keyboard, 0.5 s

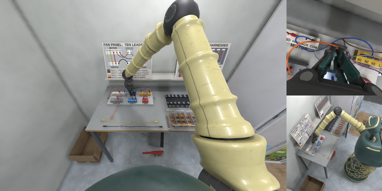R -119 568 740, 0 95 32, 100 0 0, 8. Base. Head -18 40. Camera 638, 0 64 77, 100 0 0

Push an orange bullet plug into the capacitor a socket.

> f17 w1 x8
